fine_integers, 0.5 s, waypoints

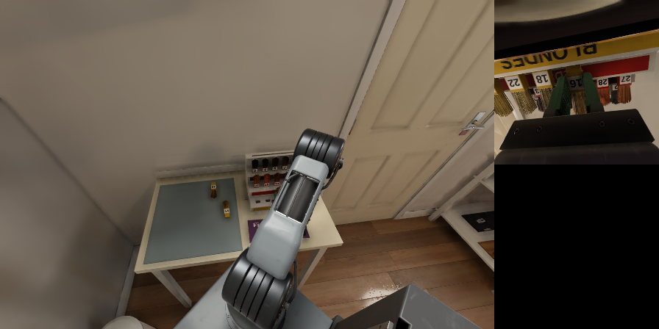R 244 -380 72, 71 -61 -34, 65 76 0, 23. Base. Head -48 44. Camera -5 105 784, 48 -53 -70, -74 -67 0
24438,-37985,7175,6753,18283,-4737,2275,0,0,0,-8353,7725

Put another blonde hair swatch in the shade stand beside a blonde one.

24453,-38032,5889,6768,18310,-4723,1385,13,-7,-2,-8358,7728
